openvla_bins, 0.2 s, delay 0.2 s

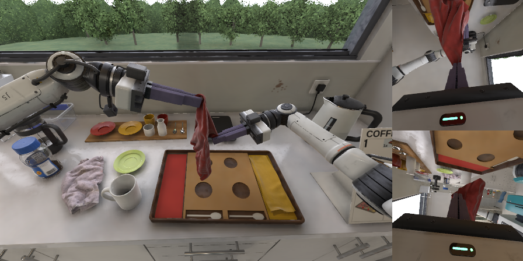R 68 31 536, -94 34 0, 22 61 -76, 2. L -1 -74 379, 94 16 29, -13 -62 77, 2. Base. Head -3 39. Camera 532, 0 -78 -63

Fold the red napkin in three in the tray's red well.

128 128 128 128 128 128 55 128 128 128 128 128 128 0 128 128 128 128 128
